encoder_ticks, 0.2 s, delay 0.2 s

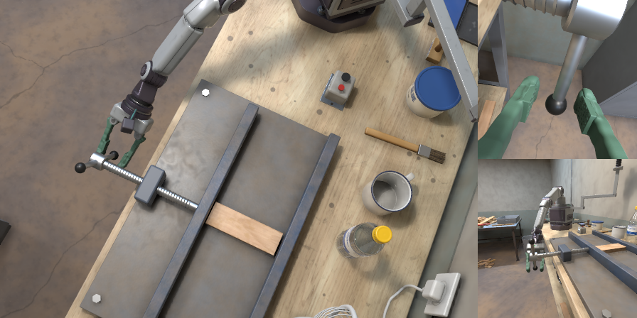R joints -13 105 33 -57 -24 37, 644 226 868, 67 50 -54, 63 -78 6, 41. Camera 532 578 1949, -14 -22 -96, -94 34 6
1898,3244,2427,1397,1779,2474,41

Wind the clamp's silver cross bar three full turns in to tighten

1899,3244,2427,1397,1779,2474,9
